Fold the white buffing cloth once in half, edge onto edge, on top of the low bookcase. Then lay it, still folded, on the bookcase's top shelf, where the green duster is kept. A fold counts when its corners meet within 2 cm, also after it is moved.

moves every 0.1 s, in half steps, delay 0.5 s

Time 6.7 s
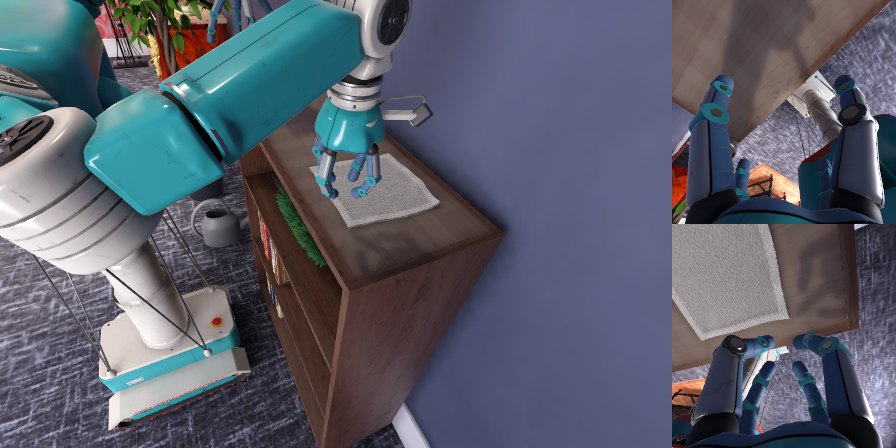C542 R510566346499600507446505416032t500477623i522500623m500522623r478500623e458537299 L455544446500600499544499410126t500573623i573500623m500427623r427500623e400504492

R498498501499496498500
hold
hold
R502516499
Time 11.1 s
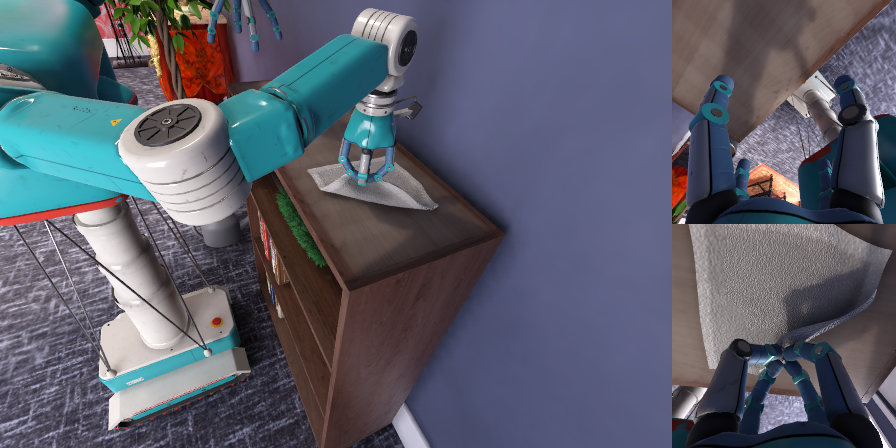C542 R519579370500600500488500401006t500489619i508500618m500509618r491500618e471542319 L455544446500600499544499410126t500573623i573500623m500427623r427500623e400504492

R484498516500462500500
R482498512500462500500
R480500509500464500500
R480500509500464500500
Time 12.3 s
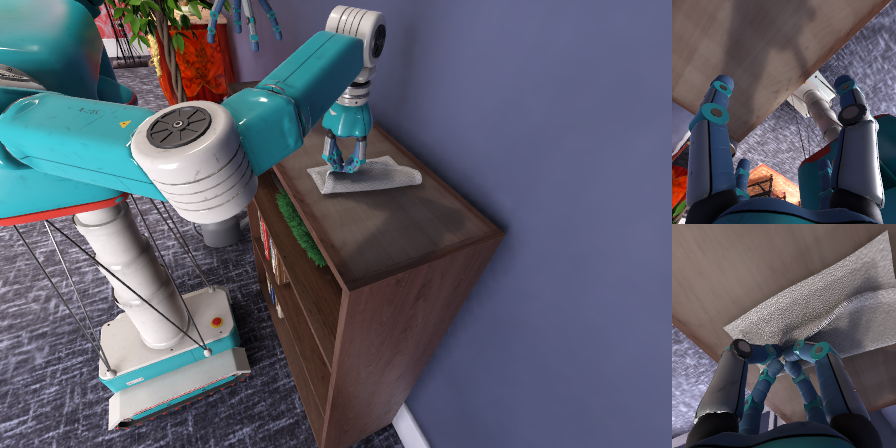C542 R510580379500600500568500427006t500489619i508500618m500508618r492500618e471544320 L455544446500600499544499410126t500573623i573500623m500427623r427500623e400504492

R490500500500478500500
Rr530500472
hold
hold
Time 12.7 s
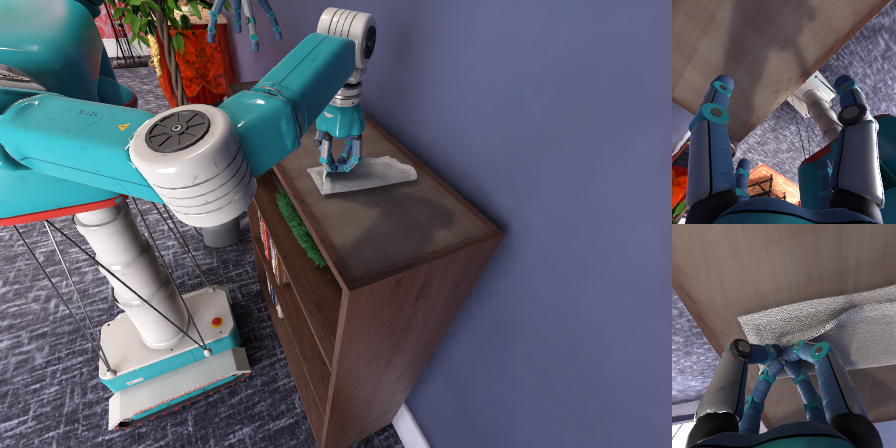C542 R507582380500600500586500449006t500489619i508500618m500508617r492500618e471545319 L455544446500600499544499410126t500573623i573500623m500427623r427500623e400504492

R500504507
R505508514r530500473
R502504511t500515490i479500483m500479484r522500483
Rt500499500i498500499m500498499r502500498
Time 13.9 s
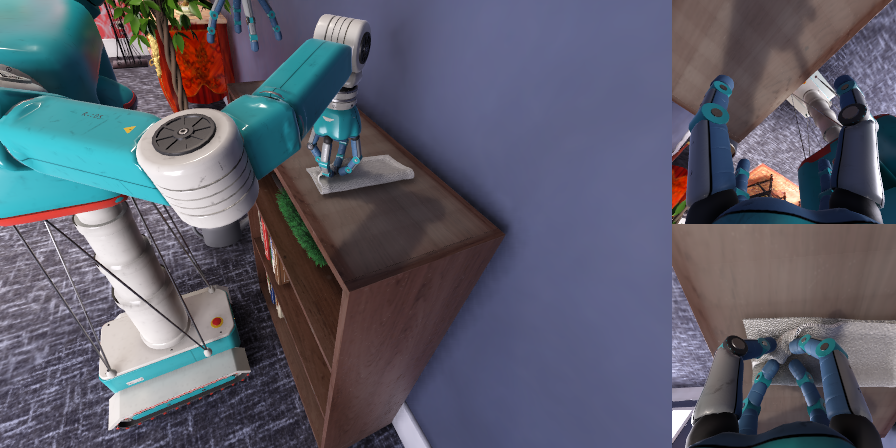C542 R507584382500600500592500461033t500476623i522500623m500523622r478500622e472546320 L455544446500600499544499410126t500573623i573500623m500427623r427500623e400504492

R499464498e496472498
R497460499e498466504
R497456499e497470502
R497458499e497474502
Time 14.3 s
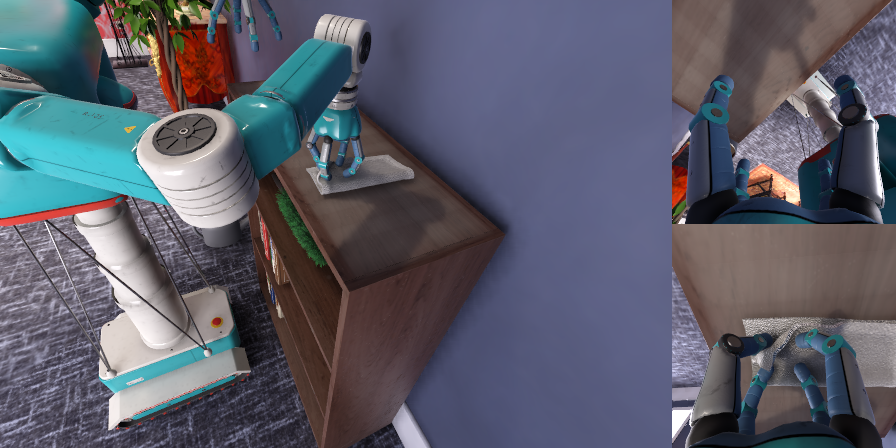C542 R507583382500600500592500461042t500472623i527500623m500527623r473500623e472545321 L455544446500600499544499410126t500573623i573500623m500427623r427500623e400504492

R497470499e498478504
Re499490503
hold
hold
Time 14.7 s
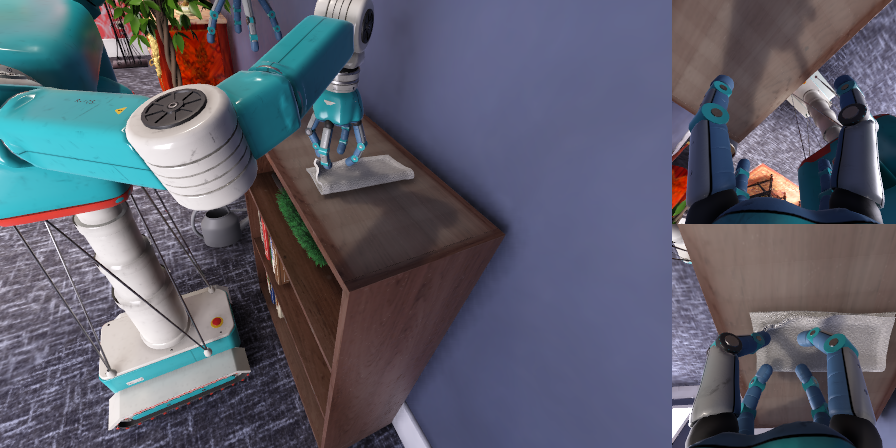C542 R507575382500600500592500461044t500471623i528500623m500529623r472500623e471539321 L455544446500600499544499410126t500573623i573500623m500427623r427500623e400504492

R499498498500544500500t500496500i504500500m500504500r496500500
R503498501500584500500t500495500i505500500m500505500r495500500
R519498506500568500500
R538498513500536500500
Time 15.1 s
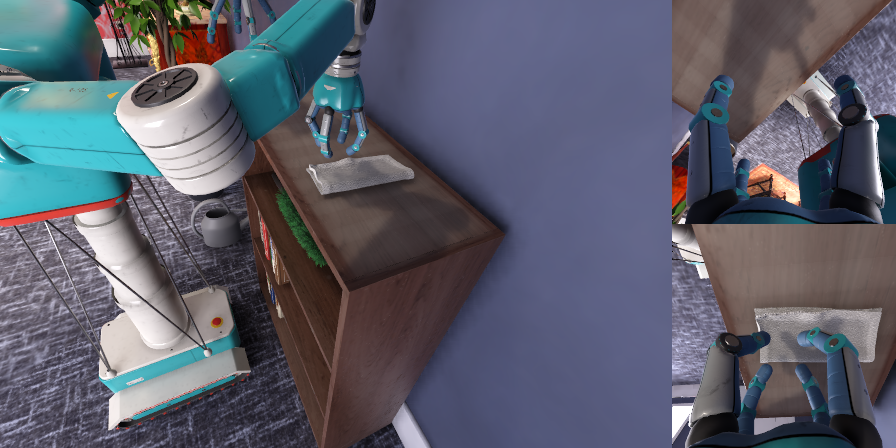C542 R507571382500600500592500461044t500471623i528500623m500529623r471500623e471536321 L455544446500600499544499410126t500573623i573500623m500427623r427500623e400504492

R560500520500524500500
R573506525502526499500
R576516526502528499500
R573524525500526500500
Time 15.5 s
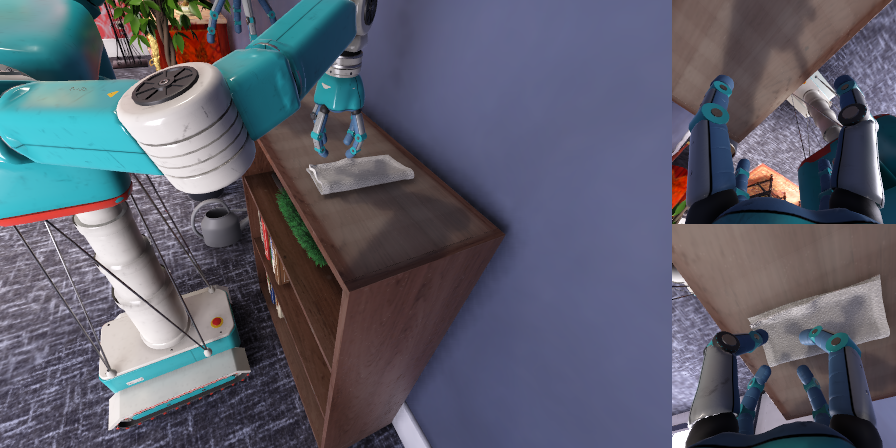C542 R508571382500600500568500427052t500467623i532500623m500532623r468500623e471535323 L455544446500600499544499410126t500573623i573500623m500427623r427500623e400504492

R570534525499524498500
R561540522501522497500
R536538510
R510530500499504498500
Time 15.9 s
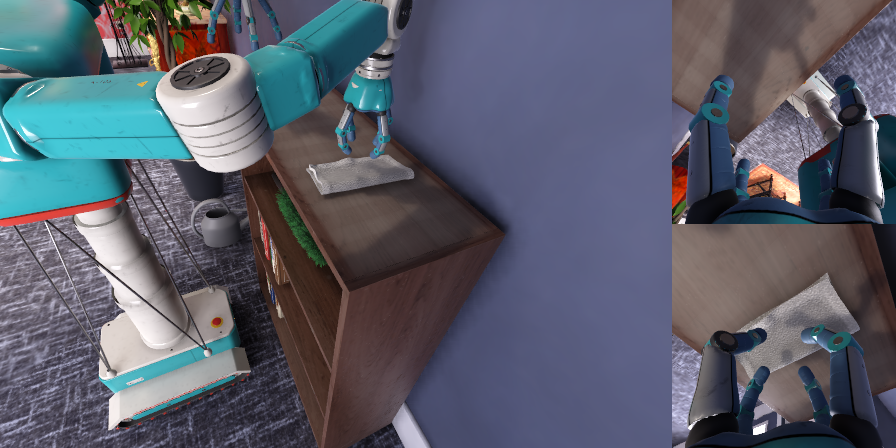C542 R524573387499600500552501415054t500466623i533500623m500533623r467500623e475536336 L455544446500600499544499410126t500573623i573500623m500427623r427500623e400504492

R501522497
R497520499
R497516499
R499514498
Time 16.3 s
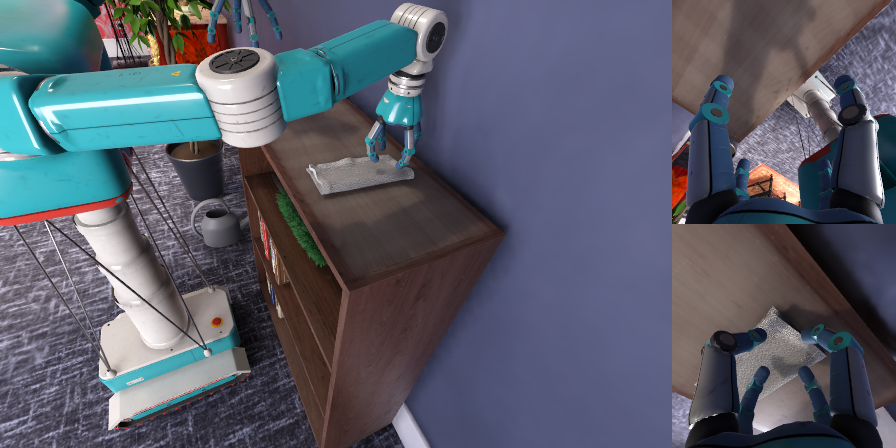C542 R536583392500600500539500408054t500466623i533500623m500534623r467500623e476540352 L455544447500600499544499410126t500573623i573500623m500427623r427500623e400504492

Rt500504499i494500498m500495499r504500499
Rt500513496i482500494m500483495r517500495
Rt500521492i471500487m500472488r528500489
Rt500521492i472500487m500471487r528500488
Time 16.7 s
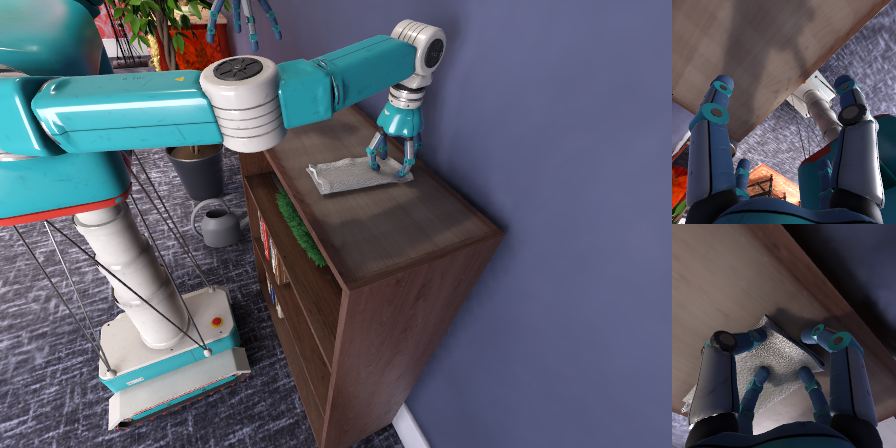C542 R536585392500600500538500408053t500467623i533500623m500534623r467500622e477541351 L454544446500600499544499410126t500573623i573500623m500427623r427500623e400504492

Rt500519492i476500487m500475487r525500487
R499504498t500508498i488500496m500487496r512500496 L499496498
Rt500503501i492500499m500491499r508500499
Rt500501501i494500499m500493499r505500499
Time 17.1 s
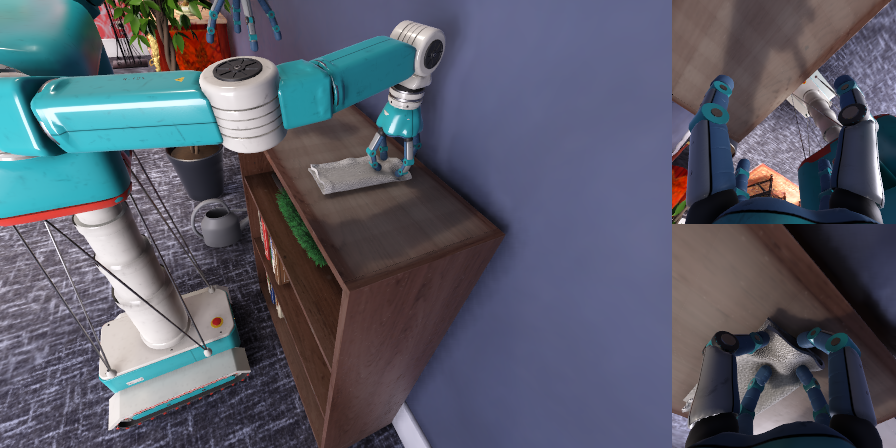C542 R536586392500600500538500408029t500478620i519500618m500520619r480500619e477542351 L454544446500600499544499410126t500573623i573500623m500427623r427500623e400504492

Rt500504499i491500496m500490496r509500497
Rt500515492i478500485m500477485r522500486
R499506498t500521485i470500475m500469475r530500476
R498496497501500502500t500521485i469500474m500468474r531500475
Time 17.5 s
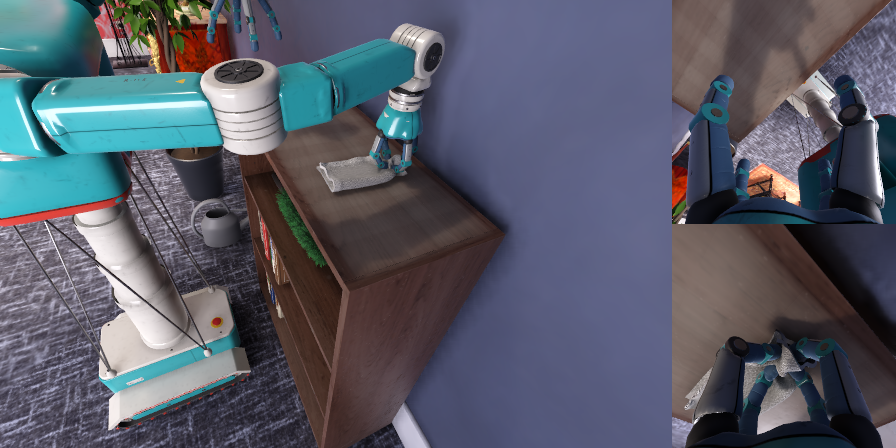C542 R536586392500600500538500408013t500487618i512500617m500513618r488500617e477542351 L454544446500600499544499410126t500573623i573500623m500427623r427500623e400504492

R495480496503498501500t500521485
R491460494504498499500
R484440491506498498500i470500474m500468474r530500475
R475428488508496497500
R466424482508496497500
R450428473508496497500t500521484i469500473m500468473r531500474
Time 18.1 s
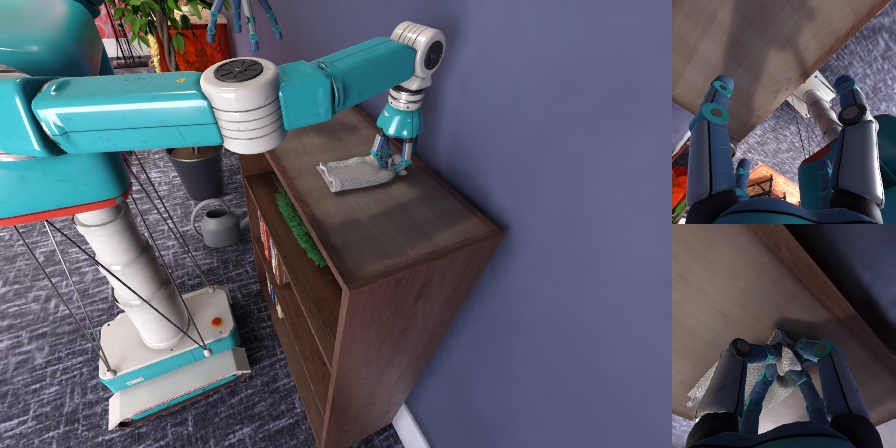C542 R536585392500600501539501408009t500489618i510500618m500512618r489500618e477541350 L455544446500600499544499410126t500573623i573500623m500427623r427500623e400504492

R439432467509494496500
R431436462511494498500
R430440461509494499500t500522484
R431444462509494499500
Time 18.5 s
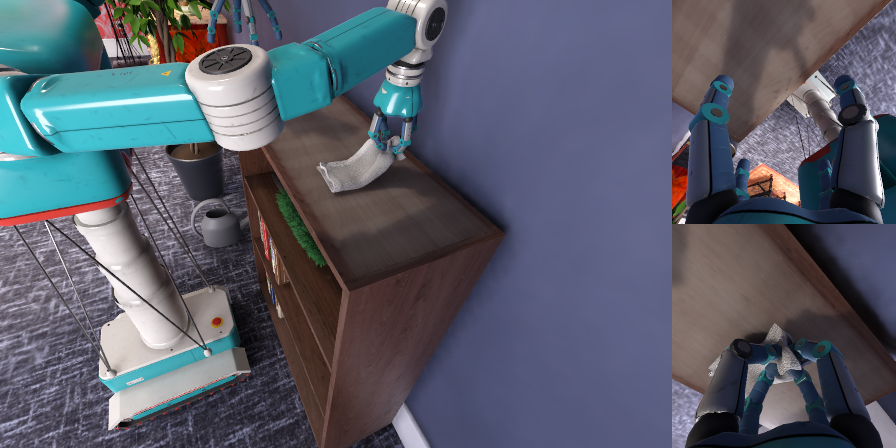C542 R531571389502600506541504409009t500489619i510500618m500512618r489500618e475535342 L455544446500600499544499410126t500573623i573500623m500427623r427500623e400504492

R431446462509494499500
R431450462509494499500t500522483
R439458467509494499500i468500472
R462474480
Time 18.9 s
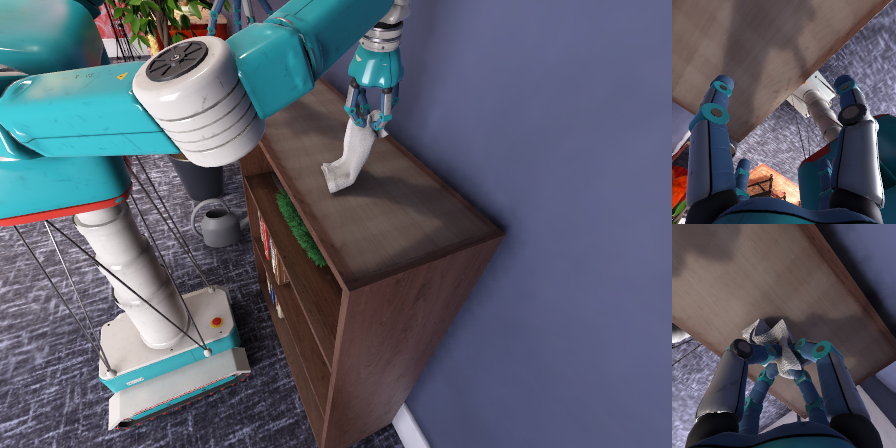C542 R515556381504599514545510412009t500489619i510500618m500512618r489500618e471531324 L455544446500600499544499410126t500573623i573500623m500427623r427500623e400504492

hold
hold
hold
hold
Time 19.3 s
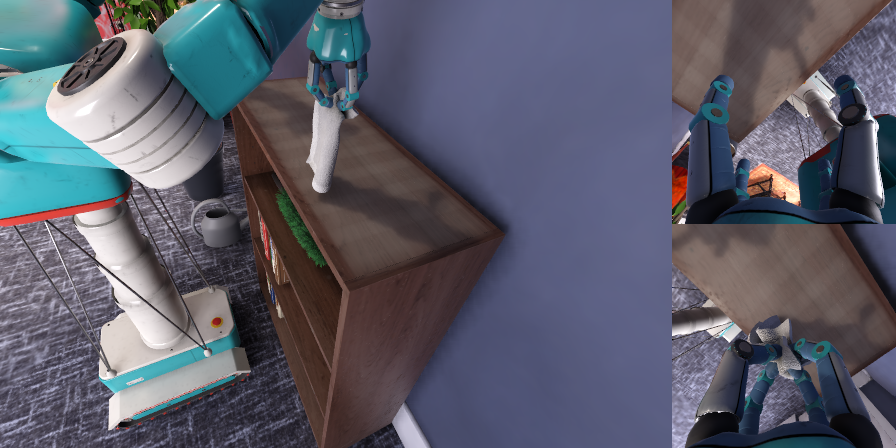C542 R503547374505598520549515414009t500489619i510500619m500512618r489500618e464528311 L455544446500600499544499410126t500573623i573500623m500427623r427500623e400504492

hold
hold
hold
hold
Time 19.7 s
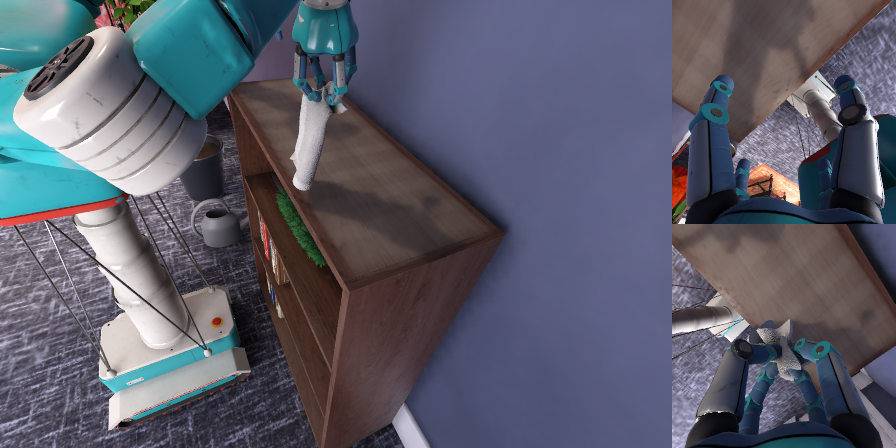C542 R502546373504598520549516414009t500489619i510500619m500512618r489500618e463528310 L455544446500600499544499410126t500573623i573500623m500427623r427500623e400504492

hold
hold
hold
hold
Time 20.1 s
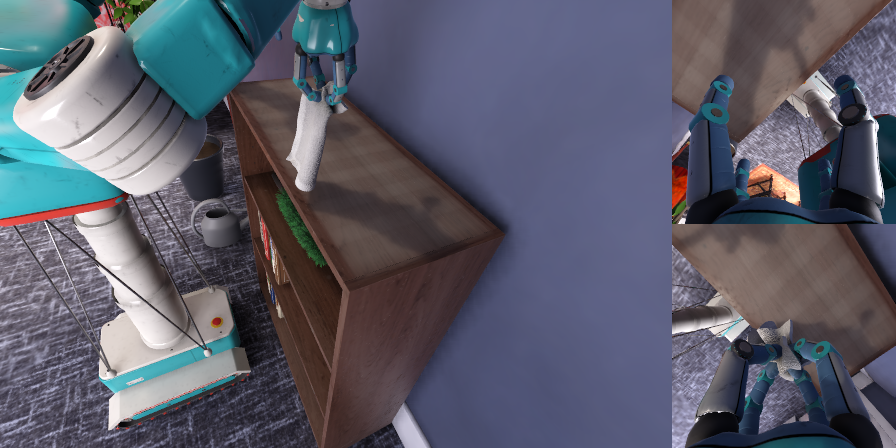C542 R502546373504598520549516414009t500489619i510500619m500512618r489500618e463528310 L455544446500600499544499410126t500573623i573500623m500427623r427500623e400504492

hold
hold
hold
hold
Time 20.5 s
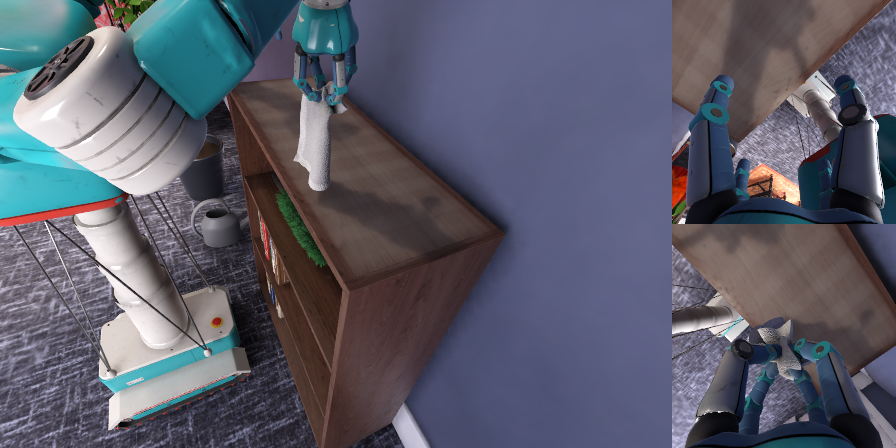C542 R502546373504598520549516414009t500489619i510500619m500512618r489500618e463528310 L455544446500600499544499410126t500573623i573500623m500427623r427500623e400504492

hold
hold
hold
hold
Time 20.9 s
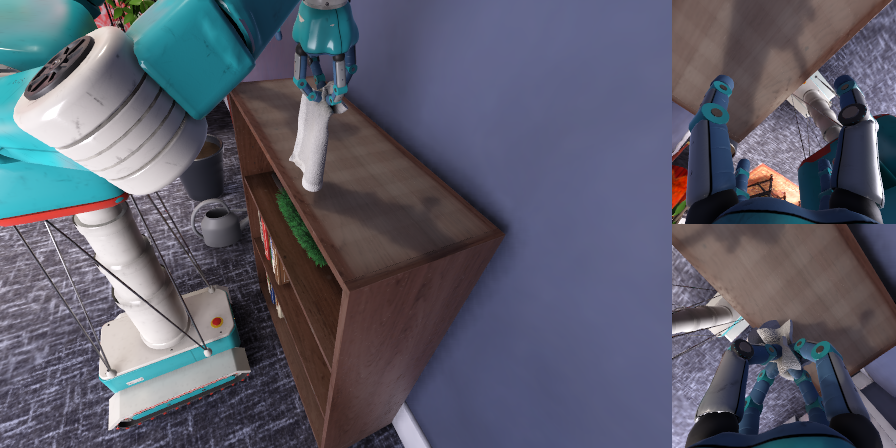C542 R502546373504598520549516414009t500489619i510500619m500512618r489500618e463528310 L455544446500600499544499410126t500573623i573500623m500427623r427500623e400504492

hold
hold
hold
hold
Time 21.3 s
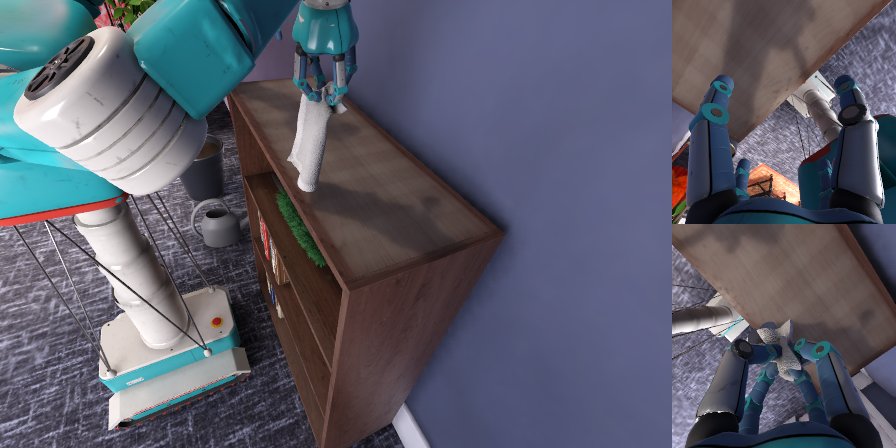C542 R502546373504598520549516414009t500489619i510500619m500512618r489500618e463528310 L455544446500600499544499410126t500573623i573500623m500427623r427500623e400504492

hold
hold
hold
hold
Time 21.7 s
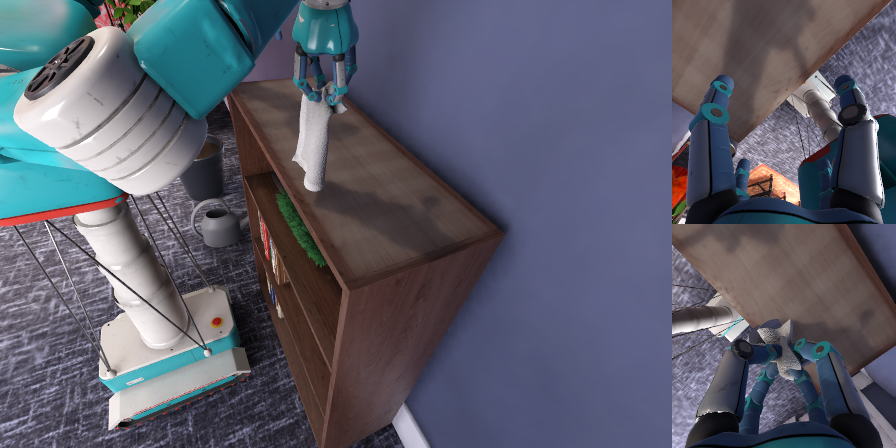C542 R502546373504598520549516414009t500489619i510500619m500512618r489500618e463528310 L455544446500600499544499410126t500573623i573500623m500427623r427500623e400504492

hold
hold
hold
hold
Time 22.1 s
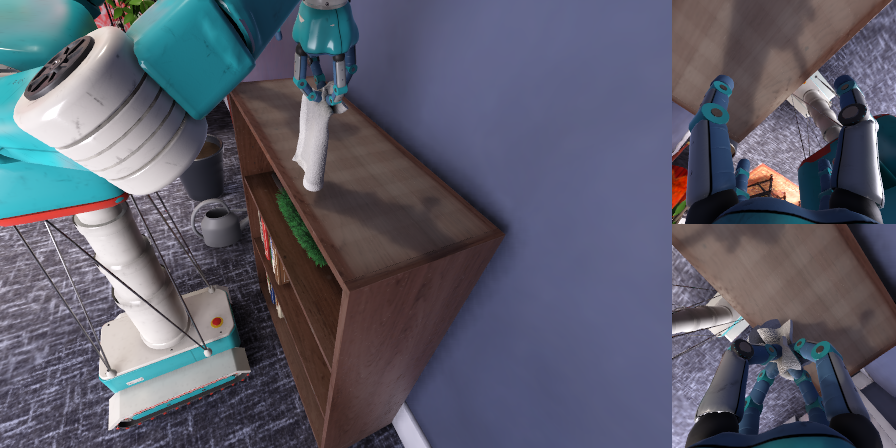C542 R502546373504598520549516414009t500489619i510500619m500512618r489500618e463528310 L455544446500600499544499410126t500573623i573500623m500427623r427500623e400504492

hold
hold
hold
hold
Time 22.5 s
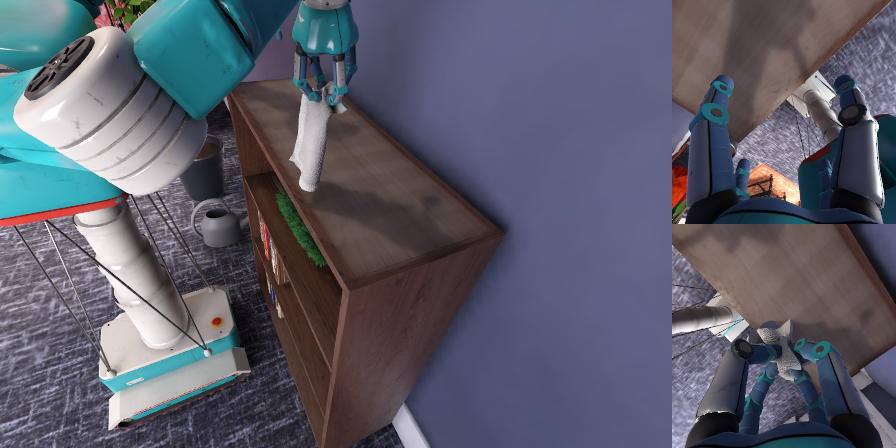C542 R502546373504598520549516414009t500489619i510500619m500512618r489500618e463528310 L455544446500600499544499410126t500573623i573500623m500427623r427500623e400504492

hold
hold
hold
hold
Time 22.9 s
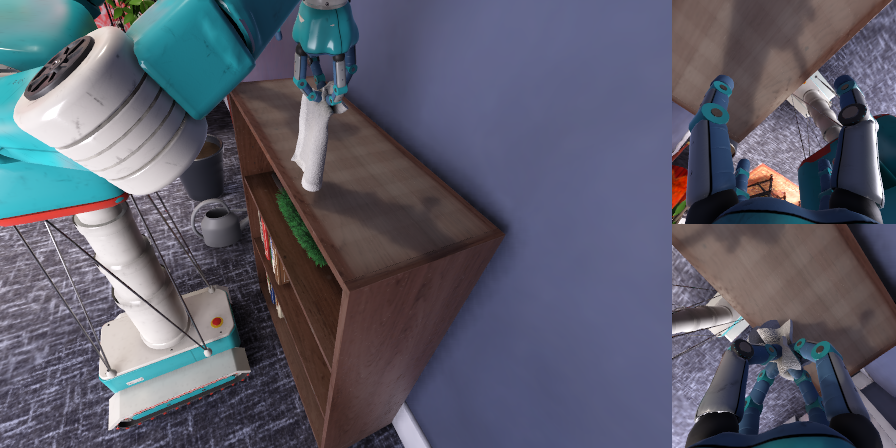C542 R502546373504598520549516414009t500489619i510500619m500512619r489500618e463528310 L455544446500600499544499410126t500573623i573500623m500427623r427500623e400504492

R467504479502496499500
R436512459502492499500
R421526447502492499500
R422542449500492500500
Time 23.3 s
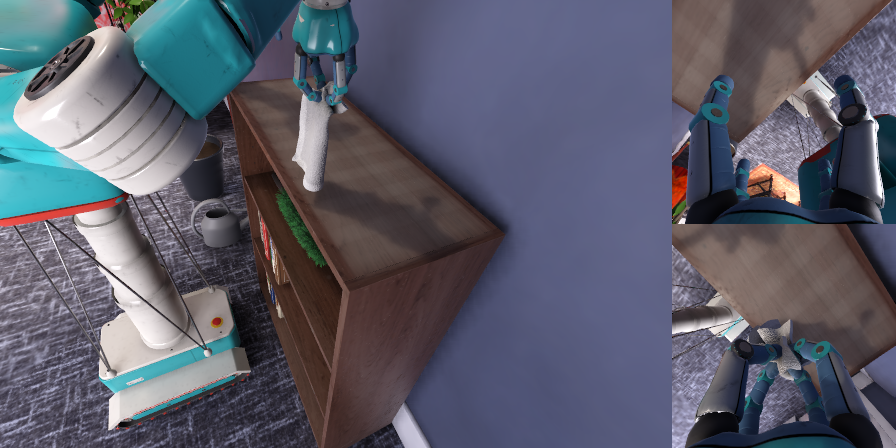C542 R502546373504598520549516414009t500489619i510500619m500512619r489500618e463528310 L455544446500600499544499410126t500573623i573500623m500427623r427500623e400504492

R435562455497492499500
R451578461496494498500
R466590465498494497500
R477596470498496497500
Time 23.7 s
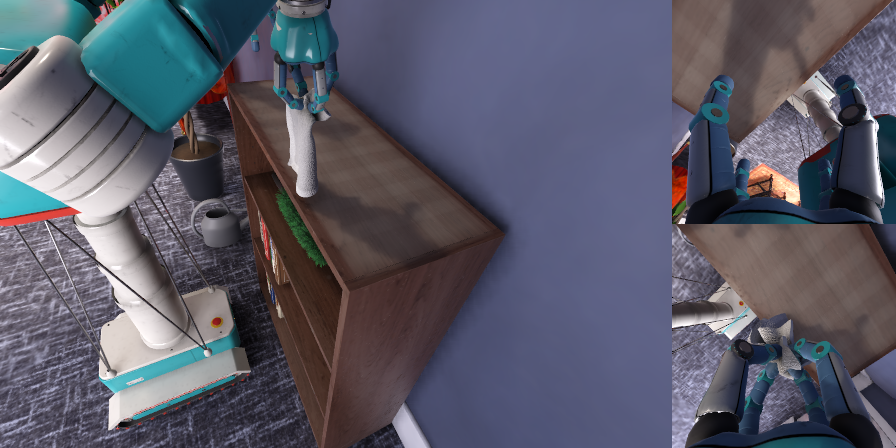C542 R491549366505598521553516416009t500489619i510500619m500512618r490500618e455528299 L455544446500600499544499410126t500573623i573500623m500427623r427500623e400504492

R482598474498496497500m500467472
R488600475498496497500
R493600476499498496500
R499598477501498494500r531500473
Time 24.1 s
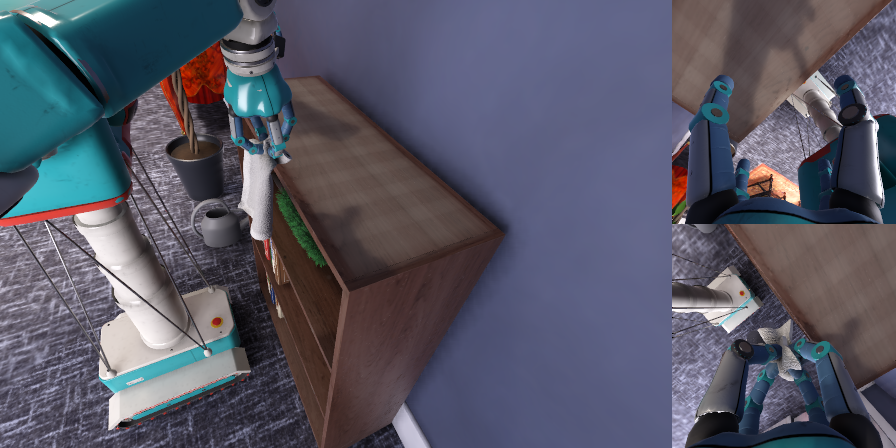C542 R479569356506598519557513419009t500489619i510500619m500512619r490500618e439526286 L455544446500600499544499410126t500573623i573500623m500427623r427500623e400504492

R505598475501496494500i468500471
R510600476502498492500
R515600475502498492500
R518598476503498493500
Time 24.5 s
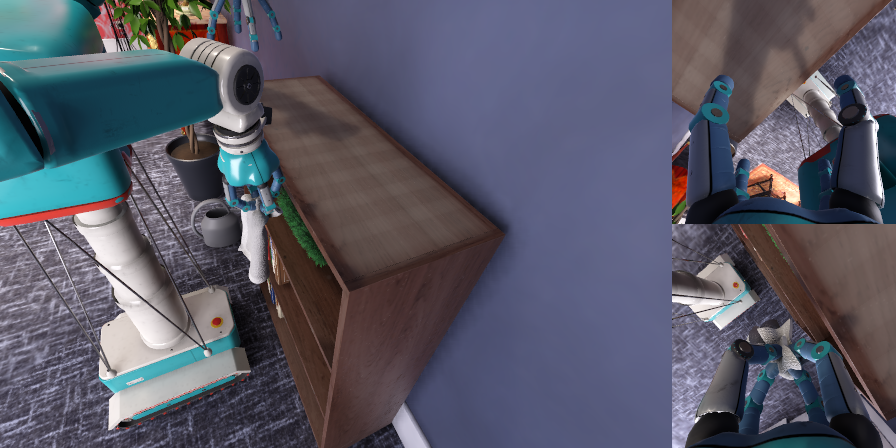C542 R477589351508598518559510420009t500489619i510500619m500512619r490500618e432525283 L455544446500600499544499410126t500573623i573500623m500427623r427500623e400504492

R523596477504500492500
R528596481505500489500
R535596484507500488500e532550507
R543590488510502486500
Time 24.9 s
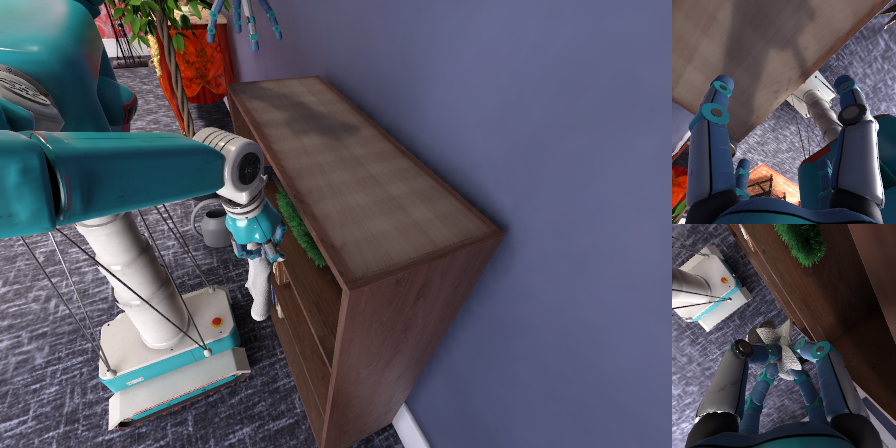C542 R479612346513597519561508421009t500489619i510500619m500512619r490500618e435529282 L455544446500600499544499410126t500573623i573500623m500427623r427500623e400504492

R554580497510502483500
R560574510512502482500
R570548532514502478500
R580526550515502475500
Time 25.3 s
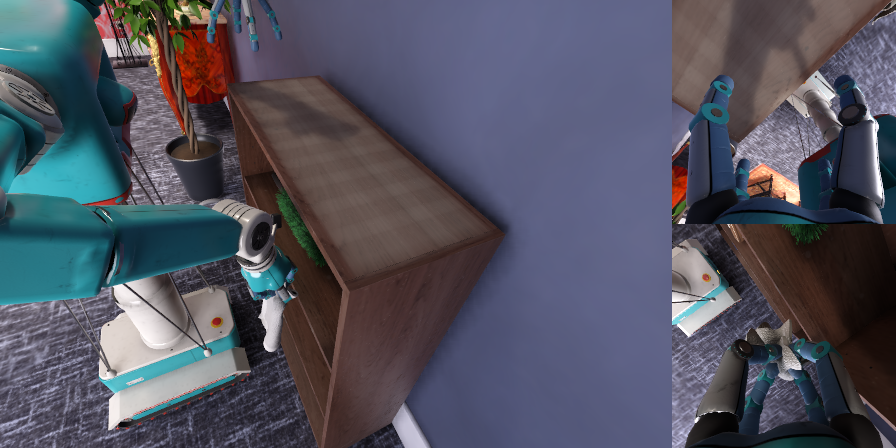C542 R485635341519596523561507421009t500489619i510500619m500512619r490500618e441539283 L455544446500600499544499410126t500573623i573500623m500427623r427500623e400504492

R582514560513502477500r531500474
R582510563513502477500
R579512560511502478500
R576518555508504480500t500523483
